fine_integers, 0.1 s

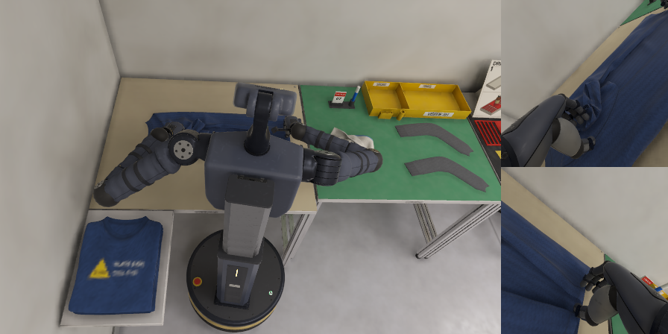R 524 -135 34, 21 3 -98, 97 15 21, 32, tips 15 23 124, 21 70 125, 4 70 125, -13 71 122, -28 73 109. L 376 351 39, 19 -3 -98, -97 15 -19, 32, tips 15 -23 125, 21 -70 125, 4 -70 126, -13 -71 122, -27 -73 110. Base. Camera -618 9 1338, 57 0 -82, 12 -99 9
52388,-13481,3375,19457,22747,2406,3190,1501,2332,12429,2063,7036,12537,415,7009,12544,-1284,7102,12169,-2781,7270,10940,37624,35137,3870,-19564,22832,-2181,3208,1468,-2322,12455,2106,-7013,12550,433,-7046,12551,-1272,-7100,12173,-2716,-7306,10951,0,0,0

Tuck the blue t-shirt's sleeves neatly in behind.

52439,-13511,4052,19503,22803,2254,3237,1493,2328,12439,2059,7008,12547,402,6981,12539,-1281,7110,12166,-2735,7223,10940,37515,35190,5677,-20044,22633,-1915,3221,1481,-2309,12458,2103,-7021,12547,436,-7054,12548,-1269,-7107,12169,-2719,-7262,10950,-8,1,-4
